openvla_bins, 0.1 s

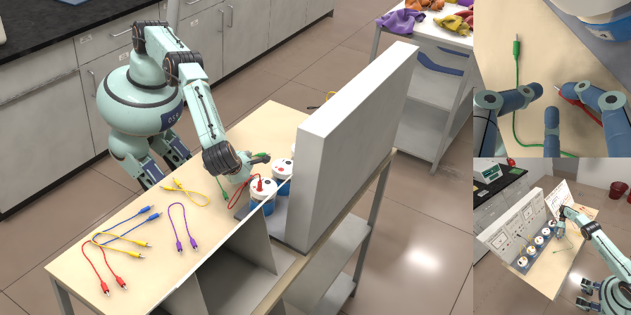R 29 45 1484, 28 17 95, -31 95 -7, 25, tips 0 -20 146, 18 10 147, -18 10 147. Base. Camera 984, 2 -79 -61

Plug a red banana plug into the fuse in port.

127 132 130 126 121 124 45 128 128 128 128 128 128 128 128 128 128 128 128
